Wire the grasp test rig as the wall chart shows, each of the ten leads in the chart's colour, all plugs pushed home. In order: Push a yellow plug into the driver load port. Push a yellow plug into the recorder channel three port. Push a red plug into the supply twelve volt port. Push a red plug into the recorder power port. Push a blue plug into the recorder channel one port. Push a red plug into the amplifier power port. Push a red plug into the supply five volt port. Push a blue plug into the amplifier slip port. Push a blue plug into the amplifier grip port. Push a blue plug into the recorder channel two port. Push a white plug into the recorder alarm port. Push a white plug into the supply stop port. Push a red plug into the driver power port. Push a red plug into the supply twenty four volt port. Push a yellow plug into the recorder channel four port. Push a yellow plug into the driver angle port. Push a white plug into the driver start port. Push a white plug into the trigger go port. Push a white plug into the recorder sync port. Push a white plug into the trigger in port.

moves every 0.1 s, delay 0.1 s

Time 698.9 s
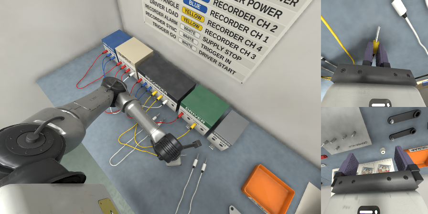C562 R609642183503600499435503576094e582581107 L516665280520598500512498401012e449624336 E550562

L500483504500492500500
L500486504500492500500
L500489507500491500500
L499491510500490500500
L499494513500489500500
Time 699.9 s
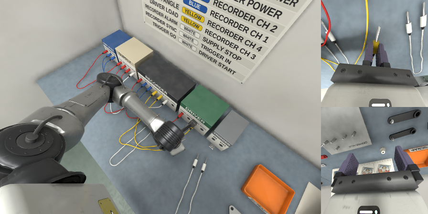C562 R609642183503600499435503576094e582581107 L515656291519598508549497413012e445621339 E550562

L498498514501488500500
L498498514500489500500
L498499515500489500500
L499499515500488500500
L501502514500490500500
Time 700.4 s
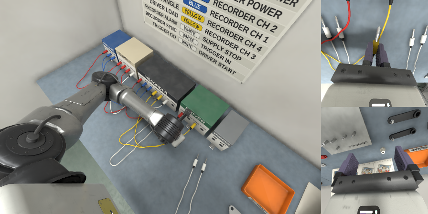C562 R609642183503600499435503576094e582581107 L513655299516598512567498426012e441620339 E550562

L504507514500492500500
L507512514500495500500
L509515512
L509512509
L508508507
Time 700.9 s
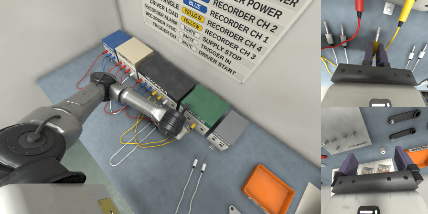C562 R609642183503600499435503576094e582581107 L517661306515598513573498431012e440621339 E550562

L506504506
L505501505
L503500503
hold
hold
